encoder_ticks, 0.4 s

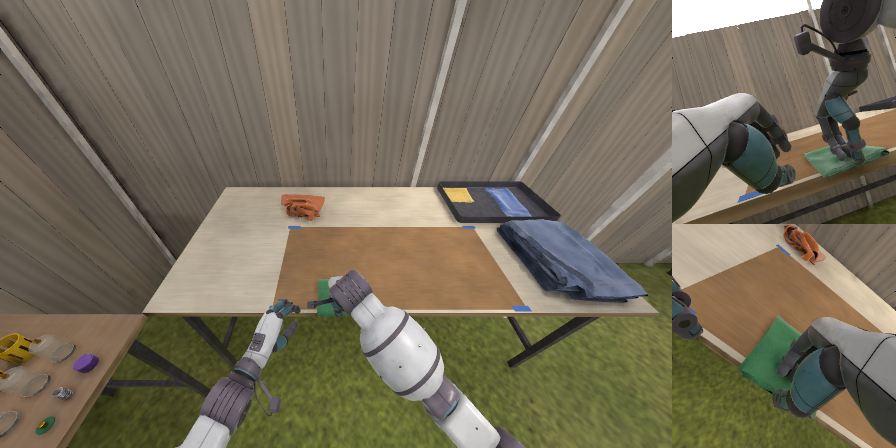R joints 17 16 -38 117 2 -89 36, 499 -7 824, -14 -1 -99, 99 9 -14, 22, tips 21 37 153, 29 79 154, 6 79 155. L joints -24 20 -10 124 1 -4 27, 440 131 870, 65 -39 -65, -71 0 -70, 22, tips 21 -37 153, 30 -79 154, 6 -79 155. Torso joints 562. Base. Head 0 42. Camera 120 0 1550, 74 0 -67, 0 -100 0
2247,2235,1616,3377,2072,1030,2460,22,21,37,153,29,79,154,6,79,155,1779,2278,1940,3462,2063,1998,2351,22,21,-37,153,30,-79,154,6,-79,155,562,0,0,2048,2047,2525

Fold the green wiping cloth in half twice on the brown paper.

2237,2242,1605,3387,2069,1024,2470,22,22,37,153,30,79,155,6,79,155,1778,2278,1940,3460,2063,1998,2352,22,21,-37,153,30,-79,154,6,-79,155,563,0,0,2048,2047,2524
